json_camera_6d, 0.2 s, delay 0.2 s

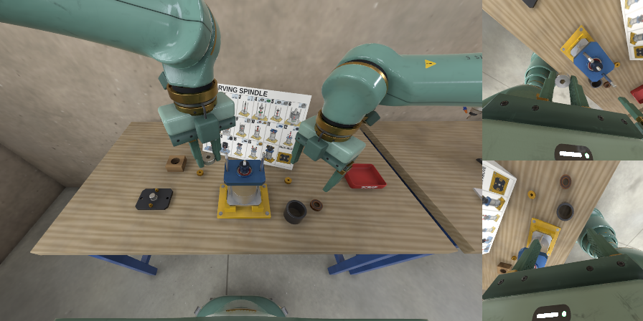R 168 27 387, 0 67 74, 56 62 -55, 90. L -69 -6 337, 0 68 74, 86 -37 34, 27. Base. Head 0 48. Camera 546, 0 -67 -74
{"right": {"position": [0.168, 0.027, 0.387], "rotation": [0.827, -0.417, 0.378, 0.563, 0.615, -0.552], "gripper": 0.090}, "left": {"position": [-0.069, -0.006, 0.337], "rotation": [-0.503, -0.638, 0.583, 0.864, -0.369, 0.342], "gripper": 0.027}, "base": [0.000, 0.000, 0.000], "head": [0.001, 0.839]}

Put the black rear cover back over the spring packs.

{"right": {"position": [0.179, 0.098, 0.461], "rotation": [0.632, -0.577, 0.517, 0.775, 0.468, -0.425], "gripper": 0.090}, "left": {"position": [0.002, -0.037, 0.381], "rotation": [-0.702, -0.525, 0.481, 0.712, -0.522, 0.469], "gripper": 0.000}, "base": [0.000, 0.000, 0.000], "head": [0.001, 0.839]}
